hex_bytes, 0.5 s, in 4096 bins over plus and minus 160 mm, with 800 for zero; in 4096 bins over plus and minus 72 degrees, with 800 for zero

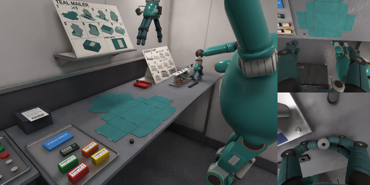R 522 456 1411, 1 100 1, 85 -2 53, 24, tips 0 -23 130, 12 18 131, -12 18 131. L 55 64 760, -1 100 0, 62 1 78, 126, tips 0 75 145, 12 -74 147, -12 -74 147. Base. Camera 461, 0 38 92, 100 0 0

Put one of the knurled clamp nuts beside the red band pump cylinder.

8037FE729800800800F6B8008C078780077879E80077479C800800800800800800000800800800800800800800800800800800800
